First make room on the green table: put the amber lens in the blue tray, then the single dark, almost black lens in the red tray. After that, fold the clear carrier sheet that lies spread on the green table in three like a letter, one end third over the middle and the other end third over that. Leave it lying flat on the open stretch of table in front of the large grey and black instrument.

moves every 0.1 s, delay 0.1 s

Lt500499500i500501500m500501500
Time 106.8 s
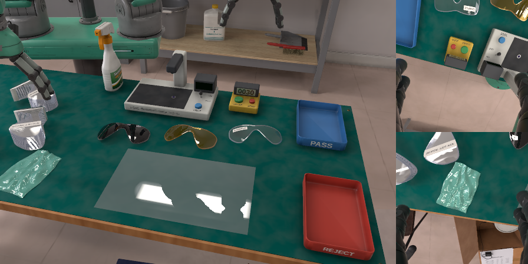C537 R395605421500600500600500502126t500425646i512574647m488574647e375512477 L534583478500600500400500498126t500575645i512426647m488426647e496489522

L498501499500498500500t500494500i500506500m500506500
L495505496500496500500t500488500i500512500m500512500
L490511492500491500500t500488500i500512500m500512500
L483517488500485500500t500490500i500511500m500511500
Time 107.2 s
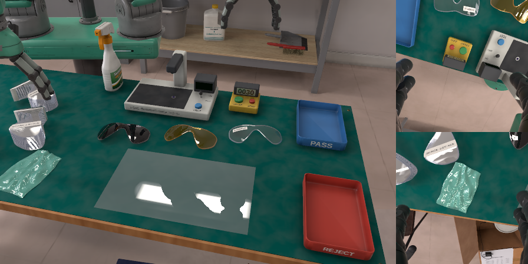C537 R395604421500600500600500502126t500425646i512574647m488574647e375512477 L532585477500600500400500494114t500566646i512435647m488435647e495490522

L477524483500479500500t500493500i500511500m500511500
L471531479500474500500t500495500i500511500m500511500
L468535477500471500500t500495500i500511500m500511500
L467535476499470500500t500494500i500511500m500511500
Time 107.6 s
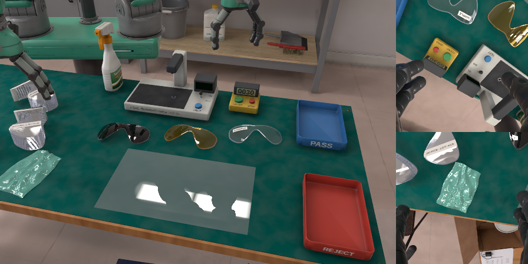C537 R395604421500600500600500502126t500425646i512574647m488574647e376512477 L522596469500600501407500462092t500557646i512448647m488448647e489494513

L467535476499470500500t500493500i500511500m500511500
L466536476499470500500t500492500i500512500m500512500
L467536476500470500500t500491500i500512500m500512500
L468536477500471500500t500491500i500505500m500505500
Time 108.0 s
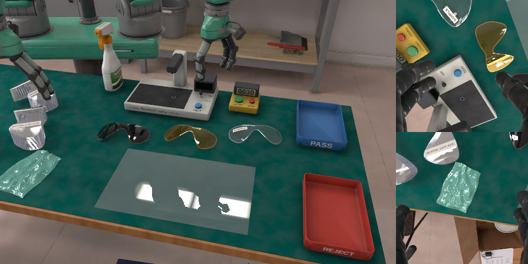C537 R395604421500600500600500502126t500425646i512574647m488574647e376512477 L508611459500600500432500427071t500549646i512461647m488461647e479502501

L471536478499475500500t500491500i500505500m500505500
L476537481499480500500t500491500i500504500m500504500
L480538486499485500500t500490500
L484538489499489500500t500492499i500508499m500508499
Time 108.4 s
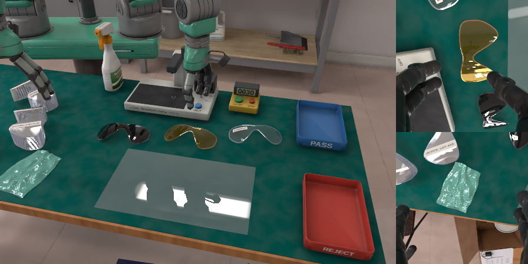C537 R395604421500600500600500502126t500425646i512574647m488574647e376512477 L497627450500600501461501408054t500538646i512468647m488468647e470513489

L489531491499493500500t500498500i500501500m500501500
L493522495t500495499i500502499m500502499
L496512498499499500500t500499500i500497500m500497500
Li500498500m500498500
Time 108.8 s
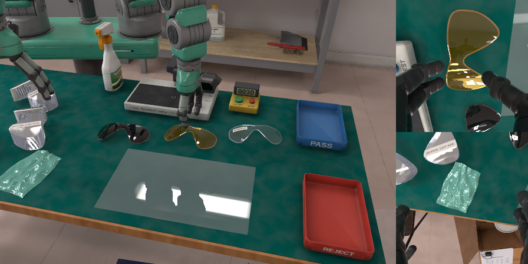C537 R395604421500600500600500502126t500425646i512574647m488574647e376512477 L493638447500600501469501405044t500532645i512471646m488471646e468522482

hold
L500500500
hold
L502503501
L504507503500501500500
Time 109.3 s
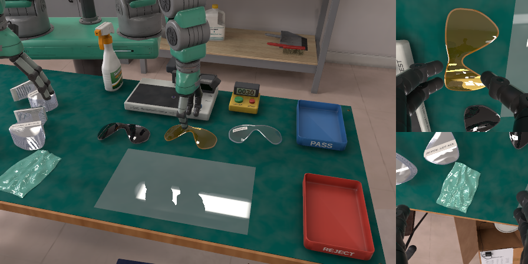C537 R395604421500600500600500502126t500425646i512574647m488574647e375512477 L492639447500600500469500405046t500532646i512469646m488469646e468523482

L505513504500502500500
L505519505500503500500
L504521504
L502517502
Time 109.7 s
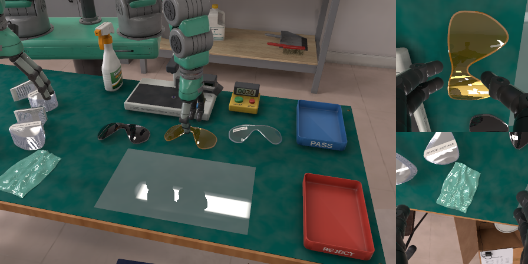C537 R395604421500600500600500502126t500425646i512574647m488574647e375512477 L494645449499600500466500406046t500532646i512469647m488469647e471526481

L501509499
L500503499
hold
hold
Lt500499500
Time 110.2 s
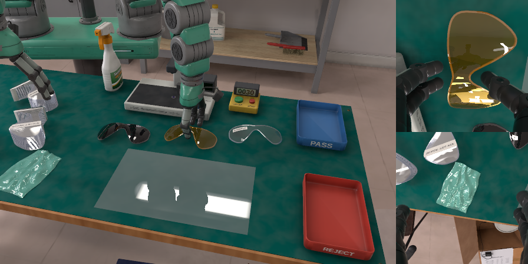C537 R395604421500600500600500502126t500425646i512574647m488574647e375512477 L495649449500600500466500406046t500532646i512469647m488469647e472529480

Lt500495500i500505500m500505500
hold
Lt500495500i500505500m500505500
Lt500495500i500505500m500505500
Lt500495500i500505500m500505500
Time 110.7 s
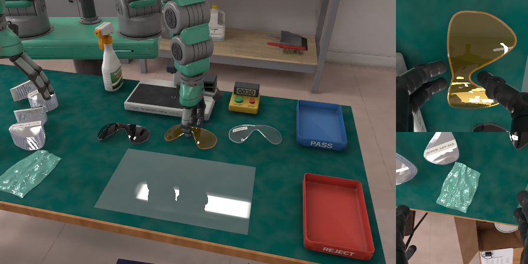C537 R395604421500600500600500502126t500425646i512574647m488574647e375512477 L495649449500600500466500406036t500527646i512474646m488474646e472529480

Lt500495500i500505500m500505500
Lt500495500i500505500m500505500
Lt500499500i500501500m500505500
Lt500498499i500501499m500501499
Lt500495498i500503499m500503499
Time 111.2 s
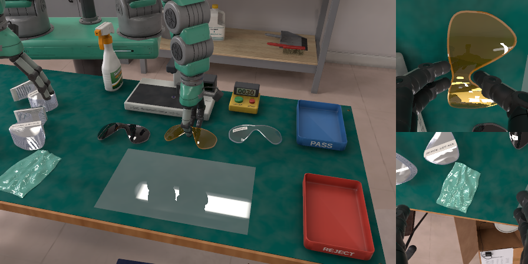C537 R395604421500600500600500502126t500425646i512574647m488574647e375512477 L495649449500600500466500406027t500523646i512478647m488479647e472529480

Lm500502499
Lm500503499
Li500504499
hold
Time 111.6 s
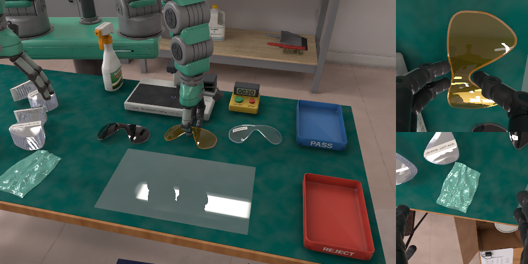C537 R395604421500600500600500502126t500425646i512574647m488574647e375512477 L495649449500600500466500406026t500522645i512478646m488479646e472529480

hold
L501497500
L503490500500501500500
L507478501500503500500
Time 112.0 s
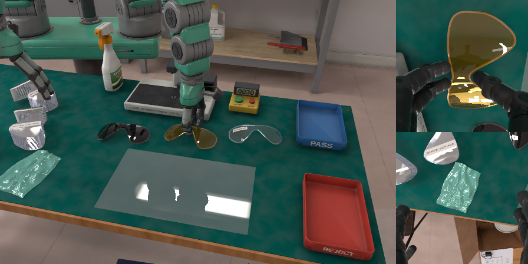C537 R395604421500600500600500502126t500425646i512574647m488574647e375512477 L495648449500600500466500406026t500522645i512479646m488479646e472529480

L511466501500505500500
L519460502500509500500
L528461504501513500500
L538471504501516500500
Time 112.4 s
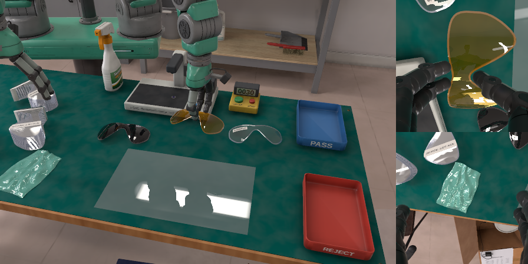C537 R395604421500600500600500502126t500425646i512574647m488574647e375512477 L501634449500600500457500410026t500522645i512479646m488479646e474520485

L543483504501518500500
L546494504500518500500
L546499505500519499500
L546500505500519499500
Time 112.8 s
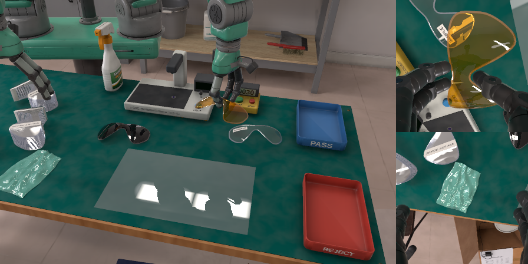C537 R395604421500600500600500502126t500425646i512574647m488574647e375512477 L519627451500600500435500424026t500522645i512479646m488479646e487516489

L546500505500519499500
L546500505500519500500
L546500504500519499500
L547501504499519499500
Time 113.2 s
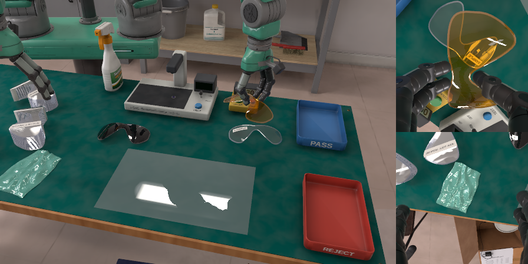C537 R395604421500600500600500502126t500425646i512574647m488574647e375512477 L539627454500600501417501445026t500522645i512479646m488479646e503519492

L546501505499519499500
L546500505500519499500
L545501505500519499500
L546500505500519499500
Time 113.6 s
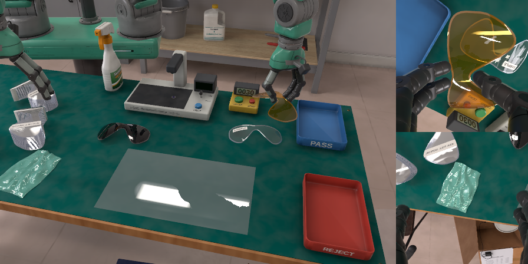C537 R395604421500600500600500502126t500425646i512574647m488574647e375512477 L558627456501600501405501470026t500522645i512479646m488479646e518524495

L546500505500519499500
L546502504499519499500
L545505505499519499500
L543510504500518499500
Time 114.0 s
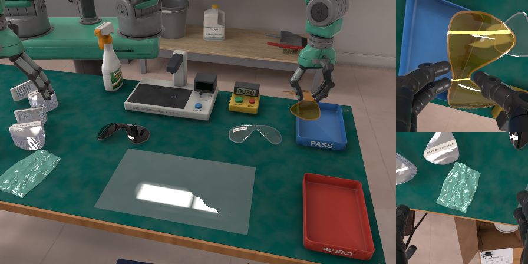C537 R395604421500600500600500502126t500425646i512574647m488574647e375512477 L578627458501600500400501497026t500522645i512479646m488479646e532531497

L538518503500516499500
L528519503500512499500
L517516502499508498500
L507509500499505498500
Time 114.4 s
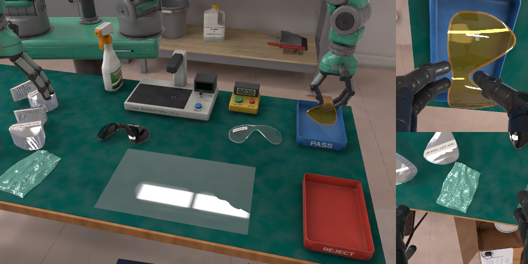C537 R395604421500600500600500502126t500425646i512574647m488574647e375512477 L592634460501600500402501518026t500522645i512479646m488479646e544543497

L502504500
L501501499
hold
hold
L500504499
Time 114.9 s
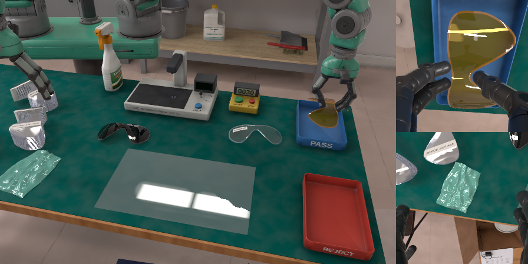C537 R395604421500600500600500502126t500425646i512574647m488574647e375512477 L593636460503600499402503521026t500522645i512479646m488479646e544545498

L500510498
L500518498
L500524498
L500524498
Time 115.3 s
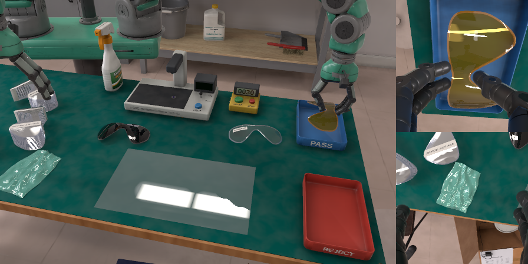C537 R395604421500600500600500502126t500425646i512574647m488574647e375512477 L593639459503600499402503521026t500522645i512479646m488479646e545548497

L499519499
L500511500
L500504500
hold
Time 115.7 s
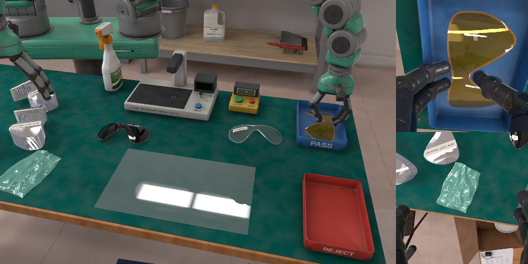C537 R395604421500600500600500502126t500425646i512574647m488574647e375512477 L593648459502600500402502521026t500522645i512479646m488479646e546553496

hold
Li500503499
Lt500498500i500501500m500501500
Lt500501500i500499500m500499500
hold
Lt500502500i500498500m500498500
Lt500502500i500498500m500498500
Lt500504500i500496500m500496500
Lt500505500i500495500m500495500
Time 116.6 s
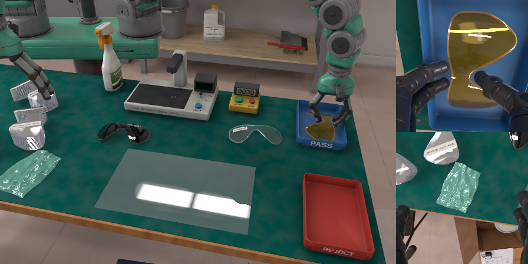C537 R395604421500600500600500502126t500425646i512574647m488574647e375512477 L593648459503600499402503521030t500524645i512476647m488477647e546553496

hold
Lt500503500
hold
hold
L500499500
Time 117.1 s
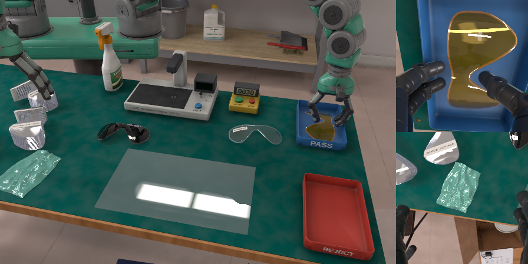C537 R395604421500600500600500502126t500425646i512574647m488574647e375512477 L593648459503600499402503521041t500529646i512472647m488472647e546553496

L500494500t500503500i500497500m500497500
L500487500
L499475500t500502500i500498500
L497465500500498501500
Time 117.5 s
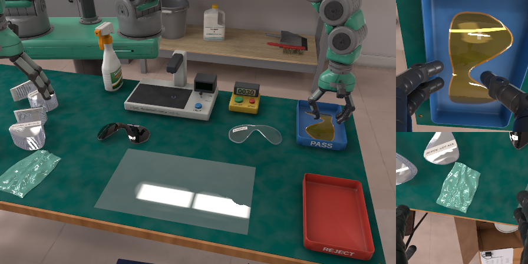C537 R395604421500600500600500502126t500425646i512574647m488574647e375512477 L593644459503600499402503521045t500532646i512469647m488470647e545551496

L488460500500494501500
L476463500501489501500
L462473498501485500500
L452484498500484501500
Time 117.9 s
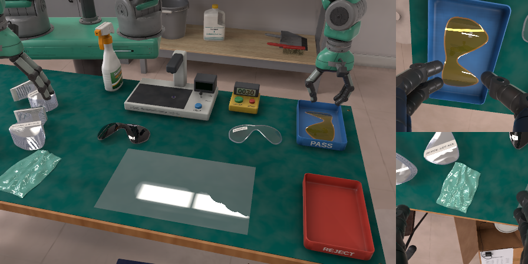C537 R395604421500600500600500502126t500425646i512574647m488574647e375512477 L586628459503600499401503510046t500532646i512469647m488469647e540539497

L446494498500483501500
L445498498500483501500
L445499498500483501500
L445500498501484502500
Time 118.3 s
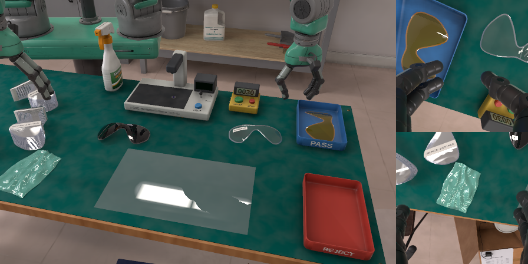C537 R395604421500600500600500502126t500425646i512574647m488574647e375513477 L564626458503600499401503486046t500532646i512469647m488469647e525526497

L445500497501484502500
L444501497500483502500e459487492
L445500498500483501500
L445500499500483501500
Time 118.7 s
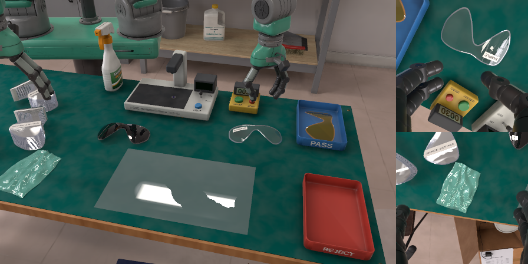C537 R395604421500600500600500502126t500425646i512574647m488574647e376513477 L541626457502600499407502463046t500532646i512469647m488469647e509519495

L444500497500484501500
L445500498501484501500
L446500497500484501500
L445501498500484502500
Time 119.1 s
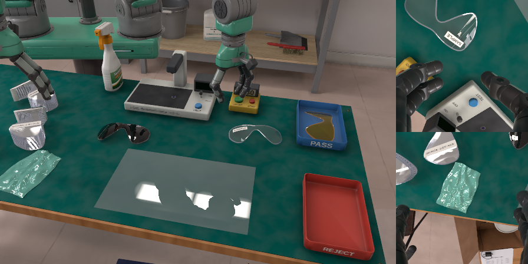C537 R395604421500600500600500502126t500425646i512574647m488574647e376513477 L518626455503600500418502442046t500532646i512469647m488469647e489514493

L445500498500484502500
L445500498501484501500
L445501499501483501500
L445500498500483501500
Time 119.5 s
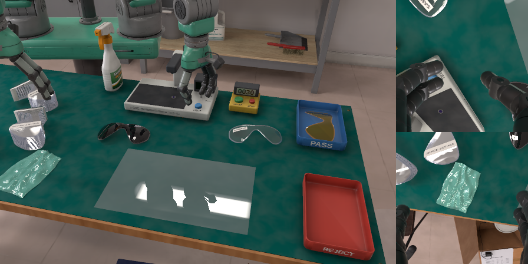C537 R395604421500600500600500502126t500425646i512574647m488574647e375513477 L495626454502600500434501425046t500532646i512469647m488469647e470512491

L445499497500484501500
L446499497500484501500
L446500498500484501500
L446502499500484501500
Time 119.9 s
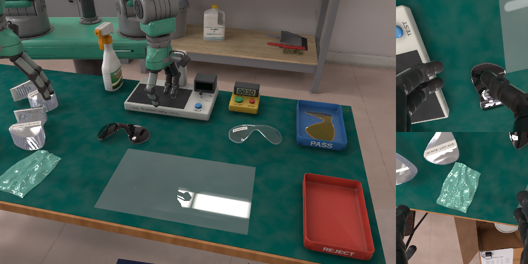C537 R395604421500600500600500502126t500425646i512574647m488574647e375513477 L472626453502600499454500411046t500532646i512469647m488469647e449512492

L449509499501484501500
L455517498501485501500
L464525498500487501500
L474529499500490501500
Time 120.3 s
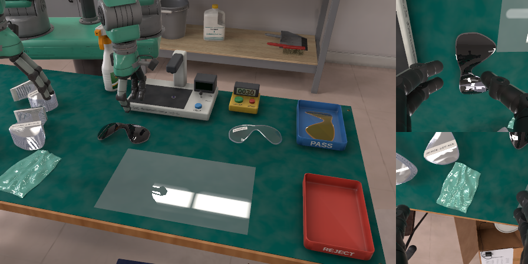C537 R395604421500600500600500502126t500425646i512574647m488574647e375512477 L452631452501600500475501403046t500532646i512469647m488469647e431516492

L484525499500493501500
L492516499499496501500
L497507500
L499502500
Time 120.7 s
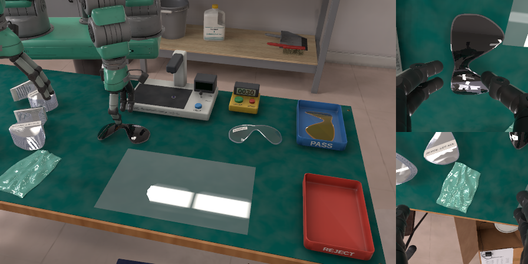C537 R395604421500600500600500502126t500425646i512574647m488574647e375512477 L446640452500600500484500401046t500532646i512469647m488469647e426522489

hold
hold
L500504500
L500509500
L500515501500499500500
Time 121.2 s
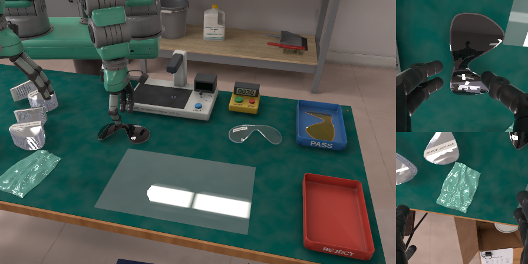C537 R395604421500600500600500502126t500425646i512574647m488574647e375512477 L446641452500600500484500401046t500532646i512469647m488469647e426523488

L501518501
L501517500
L501512500
L501506501
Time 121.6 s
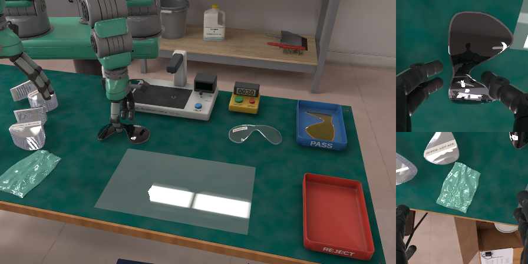C537 R395604421500600500600500502126t500425646i512574647m488574647e375512477 L446647452500600500485500401046t500532646i512469647m488469647e427527485

hold
L500500500
hold
Lt500497500i500503500m500503500
Lt500495500i500505500m500505500
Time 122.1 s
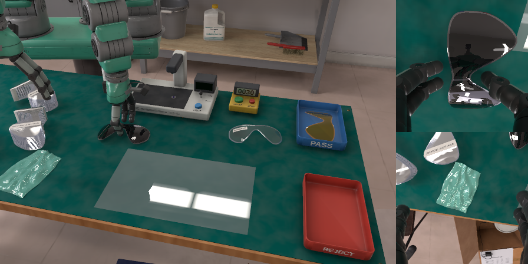C537 R395604421500600500600500502126t500425646i512574647m488574647e375512477 L446649452500600500485500401046t500532646i512469647m488469647e428528484

Lt500495500i500505500m500505500
Lt500495500i500505500m500505500
Lt500495500i500505500m500505500
Lt500495500i500505500m500505500
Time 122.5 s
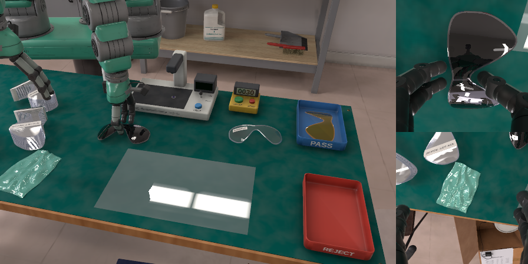C537 R395604421500600500600500502126t500425646i512574647m488574647e375512477 L446649452500600500485500401036t500527646i512474647m488474647e428528485

Lt500495500i500505500m500505500
Lt500495500i500505500m500505500
Lt500500499i500500499m500505500
Lt500497499i500503499m500502499
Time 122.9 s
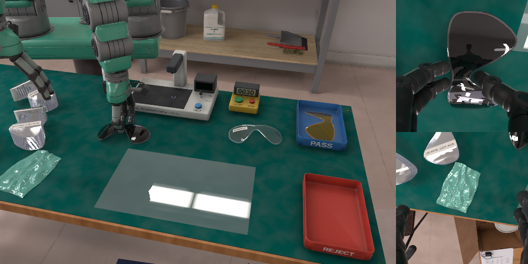C537 R395604421500600500600500502126t500425646i512574647m488574647e375512477 L446649452500600500485500401027t500523646i512478647m488479647e428528485

Lt500494498i500504499m500503499
Lm500502499
hold
Lt500495499
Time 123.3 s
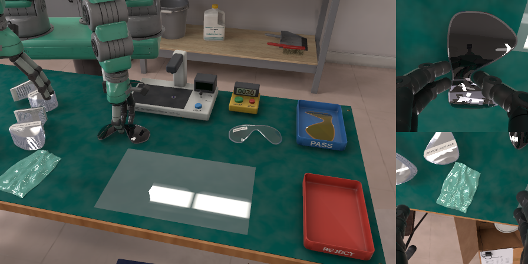C537 R395604421500600500600500502126t500425646i512574647m488574647e375512477 L446649452500600500485500401026t500522646i512479647m488479647e428528485

Lm500503499
L500499500
L502494499500501500500
L504486498500502499500
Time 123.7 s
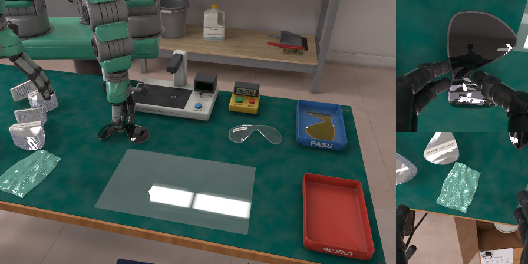C537 R395604421500600500600500502126t500425646i512574647m488574647e375512477 L446649452500600500485500401026t500522646i512478647m488479647e428528485

L507474496499505499500
L511463494499508498500
L519460489499512496500
L527463484500515495500
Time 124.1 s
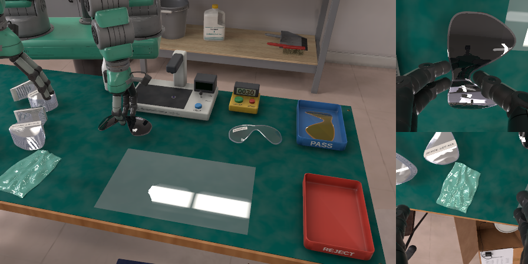C537 R395604421500600500600500502126t500425646i512574647m488574647e375512477 L449639450502600499478499402026t500522646i512479647m488479647e428522489

L535475479500517494500
L541488477501517494500
L543496475502518493500
L544499476501518493500
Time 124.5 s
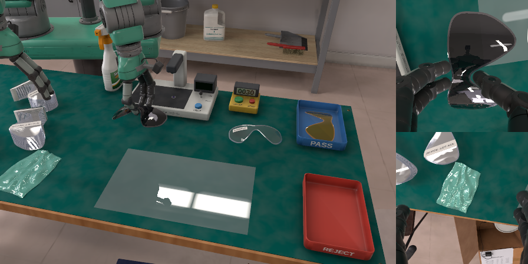C537 R395604421500600500600500502126t500425646i512574647m488574647e375512477 L463627443509600498456502410026t500522646i512479647m488479647e434518487

L544500475500518493500
L544501476501518493500
L544501475501518492500
L544500475500518492500
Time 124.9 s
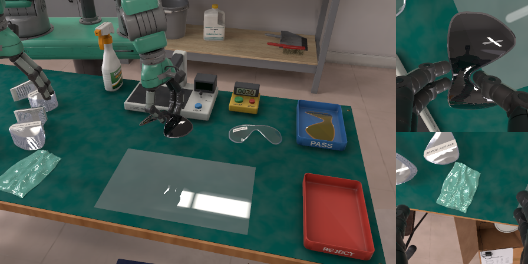C537 R395604421500600500600500502126t500425646i512574647m488574647e376512477 L482627433519598498435511425026t500522646i512479647m488479647e446521481

L544501475500518493500
L543501475501518493500
L543501476501518492500
L543500475500519492500
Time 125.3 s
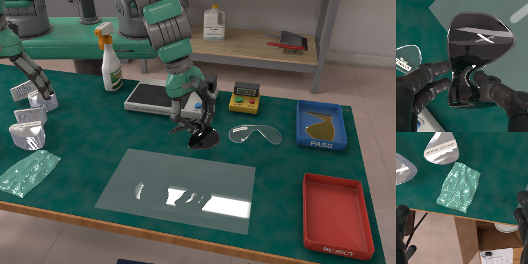C537 R395604421500600500600500502126t500425646i512574647m488574647e375512477 L501627423527596495420520444026t500522646i512479647m488479647e458526475

L544502476501519493500
L544501475500518493500
L543501476500518493500
L543502476500519492500
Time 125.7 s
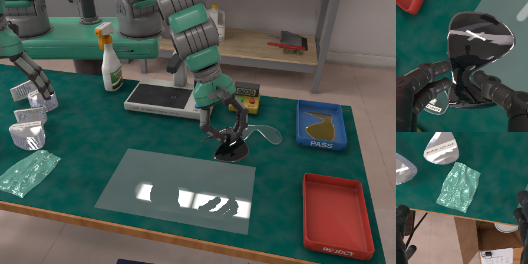C537 R395604421500600500600500502126t500425646i512574647m488574647e375512477 L519627413535593489410530467026t500522646i512479647m488479647e472532472

L544500475500519492500
L544501476501518493500
L544501475500518493500
L544501476500519492500
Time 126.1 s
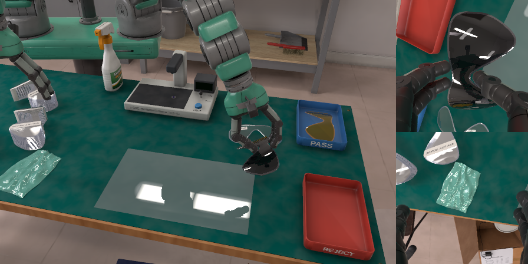C537 R395604421500600500600500502126t500425646i512574647m488574647e375512477 L538627403540590482408539492026t500522646i512479647m488479647e487539469

L544501476500519492500
L543501475501519492500e539530500
L542503476501519493500
L541503476500518492500
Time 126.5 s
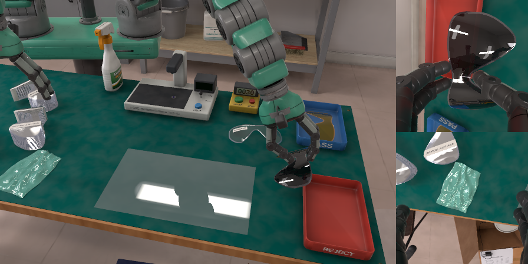C537 R395604421500600500600500502126t500425646i512574647m488574647e375512477 L557627393543586473414548516026t500522646i512479647m488479647e503550468

L537504478500517491500
L531507482501516491500
L521507487501513493500
L514505492501508494500
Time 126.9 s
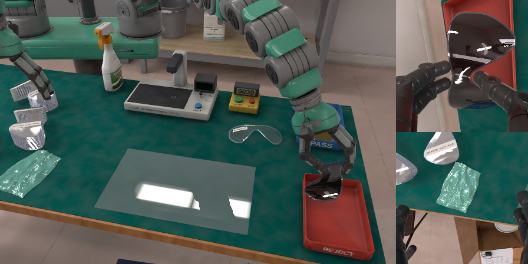C537 R395604421500600500600500502126t500425646i512574647m488574647e375512477 L572629385545582465426556538026t500522646i512479647m488479647e515565467

L506504496500504496500
hold
hold
hold
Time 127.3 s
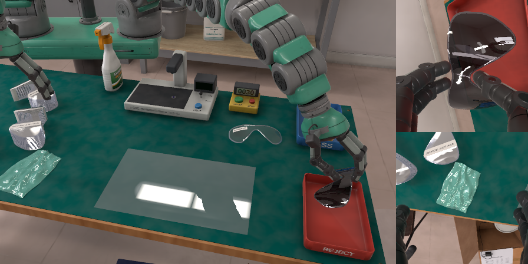C537 R395604421500600500600500502126t500425646i512574647m488574647e375512477 L576630383547580463432560543026t500522646i512479647m488479647e517569466

L500504499501500500500
L499507498
L497513498502499500500
L497516498503499500500
